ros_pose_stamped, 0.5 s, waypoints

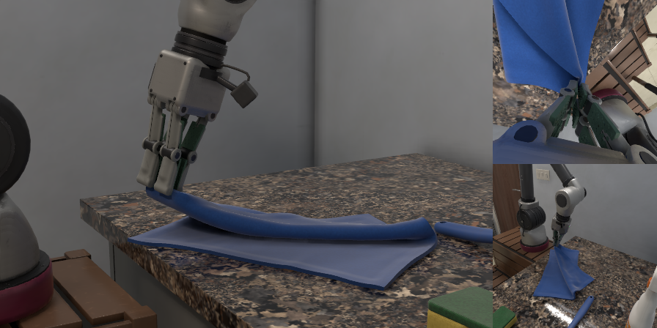R 226 -304 76, 5 31 -95, -42 87 27, 4. Camera -669 65 308, 86 -46 -22, -48 -88 -1
pose: {position: {x: 0.2265, y: -0.3043, z: 0.0758}, orientation: {x: -0.208, y: 0.965, z: 0.150, w: 0.059}}
gripper: {position: 0.0043}

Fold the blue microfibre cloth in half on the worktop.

pose: {position: {x: 0.2179, y: -0.2851, z: 0.0485}, orientation: {x: -0.247, y: 0.951, z: 0.167, w: 0.079}}
gripper: {position: 0.0059}
